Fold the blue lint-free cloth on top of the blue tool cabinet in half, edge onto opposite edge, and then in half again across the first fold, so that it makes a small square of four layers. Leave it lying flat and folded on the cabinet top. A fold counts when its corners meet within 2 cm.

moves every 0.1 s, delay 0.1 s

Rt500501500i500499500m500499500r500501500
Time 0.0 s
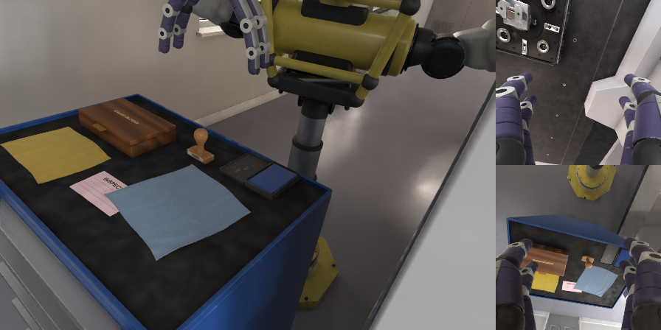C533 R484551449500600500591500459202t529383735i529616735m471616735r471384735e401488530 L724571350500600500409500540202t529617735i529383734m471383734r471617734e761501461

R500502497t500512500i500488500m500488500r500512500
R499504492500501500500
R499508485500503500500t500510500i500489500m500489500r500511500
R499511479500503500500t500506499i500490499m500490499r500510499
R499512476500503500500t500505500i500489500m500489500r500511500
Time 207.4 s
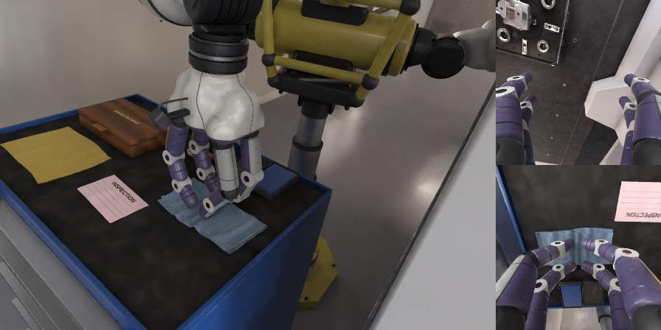C533 R491596370500600500425500566014t530480734i529519734m471519734r471481734e442516477 L724571350500600500409500540202t529617735i529383734m471383734r471617734e761501461

R500506500r500499500
R500505500
hold
hold
Rm500501500
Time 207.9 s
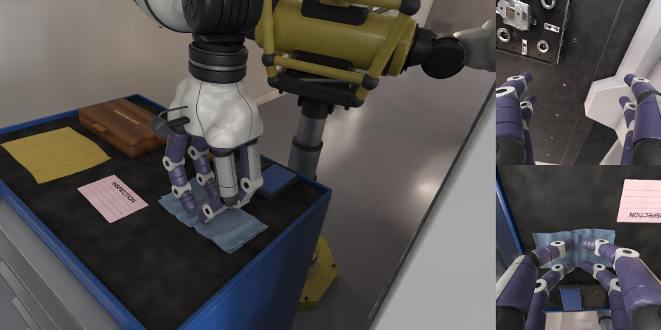C533 R491598370500600500425500566014t530480734i529520734m471520734r471480734e442517477 L724571350500600500409500540202t529617735i529383734m471383734r471617734e761501461

R500501500
R500502500i500501500
R500503500
R500504500
R500505500i500500501m500500501r500500501
Rt500504500i500496500m500496500r500504500
hold
R500506500t500504500i500495500m500495500r500505500
Rt500504500i500496500m500496500r500504500
Rt500504501i500496501m500496501r500504501
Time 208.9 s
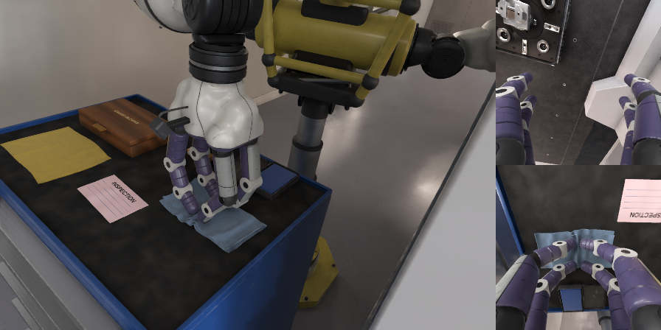C533 R491599370500600500425500566006t530484734i529516734m471516734r471484734e442517477 L724571350500600500409500540202t529617735i529383734m471383734r471617734e761501461

R499506500i500496501m500496501r500504501
Rt500504501i500496501m500496501r500504501
Rt500505500i500495500m500495500r500505500
Rt500503499i500498499m500494499r500501499
R499506500t500508497i500489496m500489496r500511496
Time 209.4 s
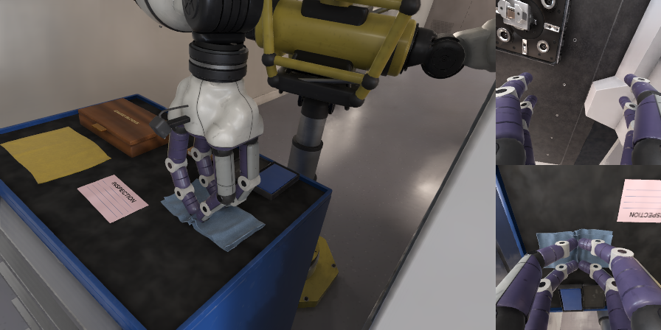C533 R491598370500600500425500566000t530488736i529513736m471512736r471488736e442517477 L724571350500600500409500540202t529617735i529383734m471383734r471617734e761501461

Rt500518492i500475489m500476489r500524489
Rt500526487i500463481m500465481r500537481
Rt500528486i500461479m500462479r500539479
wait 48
R500502500t500527486
R499504500t500522489i500468484m500470484r500530484
Rt500508495i500487493m500489493r500512493
Rt500496499i500503499m500505499r500496499
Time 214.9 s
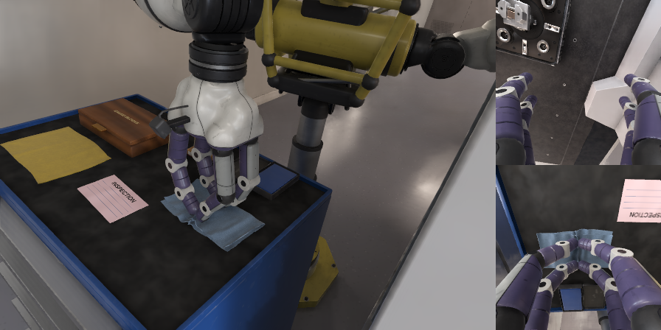C533 R491598370500600500425500566000t530489735i529512735m471510735r471489735e442517477 L724571350500600500409500540202t529617735i529383734m471383734r471617734e761501461

Rt500493499i500507499m500508499r500492499
Rt500492500i500508500m500508500r500492500
R500502500t500493501i500508501m500508501r500492501
Rt500492501i500508501m500508501r500492501
R500502499t500493501i500507501m500507501r500493501
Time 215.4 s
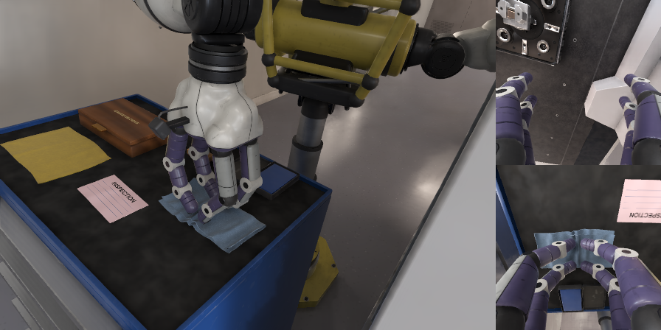C533 R491599370500600500425500566011t530482734i529518734m471518734r471482734e442517477 L724571350500600500409500540202t529617735i529383734m471383734r471617734e761501461

R500502498500499500500t500492501i500508501m500508501r500491501
R500502498t500494501i500507501m500507501
R500502497500498500500t500492501i500509501m500509501r500491501
R500502496
R501502495500498501500t500494500i500508500m500507500r500493500
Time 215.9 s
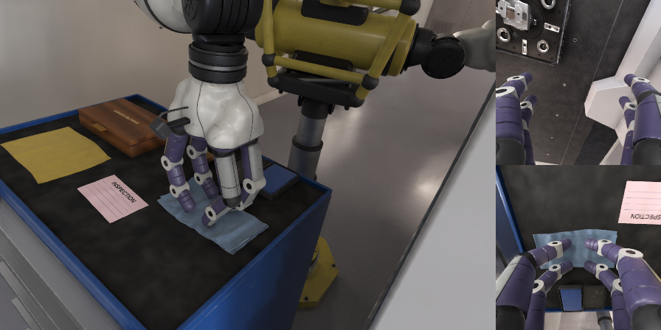C533 R491598369500600500424500565028t530473735i529526735m471527734r471473735e442518476 L724571350500600500409500540202t529617735i529383734m471383734r471617734e761501461

R501502495500498501500m500505500
R501502496500498500500i500503500m500503500r500497500
R500502496500498500500t500503499i500496499m500497499r500503499
R500501497t500510497i500486496m500486496r500514496
R500498498t500518494i500474491m500475491r500525491
